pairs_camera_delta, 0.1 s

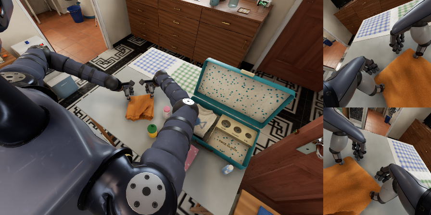R -78 -89 954, -11 71 70, -41 -67 62, 41, tips 15 19 124, 21 75 125, 4 75 125, -13 75 122, -28 77 109. L -203 -74 947, 17 67 72, -10 74 -67, 42, tips 15 -18 124, 21 -75 125, 4 -76 125, -12 -76 122, -27 -78 109. Base. Camera 765, -1 -58 -82

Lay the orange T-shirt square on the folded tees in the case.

R: position x=+0 y=+7 z=+8 rotation rx=+0.1 ry=+0.0 rz=+0.0 grip=+1 thumb thumb_x=+0 thumb_y=+0 thumb_z=+0 index index_x=+0 index_y=+0 index_z=+0 middle middle_x=+0 middle_y=+0 middle_z=+0 ring ring_x=+0 ring_y=+0 ring_z=+0 little little_x=+0 little_y=+0 little_z=+0 | L: position x=+0 y=+4 z=+8 rotation rx=+0.1 ry=+0.0 rz=-0.1 grip=-1 thumb thumb_x=+0 thumb_y=+0 thumb_z=+0 index index_x=+0 index_y=+0 index_z=+0 middle middle_x=+0 middle_y=+0 middle_z=+0 ring ring_x=+0 ring_y=+0 ring_z=+0 little little_x=+0 little_y=+0 little_z=+0 | base forward=+0 left=+0 turn_left=+0.0
